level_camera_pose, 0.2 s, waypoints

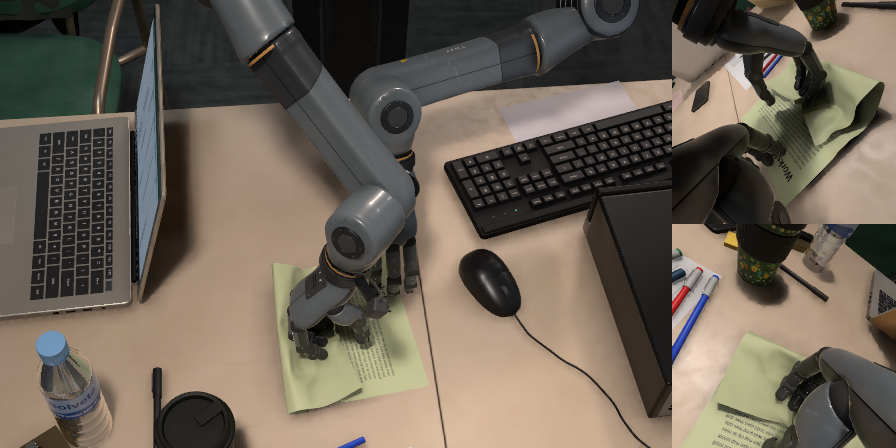R 5 1177 670, 36 93 -3, -93 36 -6, 39, tips 17 19 124, 26 75 124, 6 74 124, -15 75 121. L 60 1177 816, -1 99 15, -11 -15 98, 96, tips 17 13 122, 29 -106 123, 6 -107 125, -18 -107 121. Camera 1202, 0 81 59, 100 0 0
R501794418536593497407536494039t500500500i500500500m500500500r500500500 L515794454499599515489485598096t500500500i500500500m500500500r500500500

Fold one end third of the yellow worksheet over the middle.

R501795417536593499407536495043i500502501m500505501 L514791455499599516490484598096m500499500
